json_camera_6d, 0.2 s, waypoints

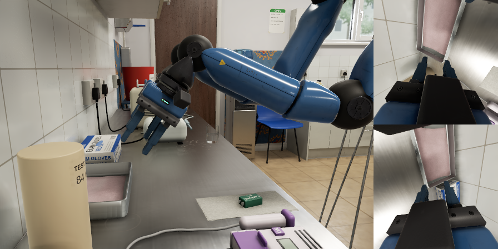R -125 11 721, -54 84 -1, -82 -53 -23, 42. L -107 37 590, -56 82 9, 81 53 23, 42. Camera 298, -1 -98 -20
{"right": {"position": [-0.125, 0.011, 0.721], "rotation": [0.201, 0.121, -0.972, -0.816, -0.528, -0.234], "gripper": 0.042}, "left": {"position": [-0.107, 0.037, 0.590], "rotation": [-0.143, -0.201, 0.969, 0.814, 0.532, 0.231], "gripper": 0.042}}

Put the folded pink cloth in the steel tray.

{"done": true}
